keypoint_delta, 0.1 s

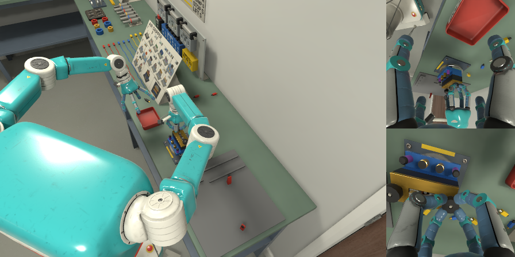R -45 949 777, 1 100 0, 7 0 100, 18, tips 0 -16 121, 16 0 121, 0 16 121, -16 0 121. L -228 889 869, 37 90 -25, -14 32 94, 126, tips 0 73 123, 73 0 123, 0 -73 123, -73 0 123. Base. Camera 1057, 2 77 63, 100 -3 0

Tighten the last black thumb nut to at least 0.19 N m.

R500499499489499517508499481t500525483i467500473m500468475r533500474 L500500499 B500500500
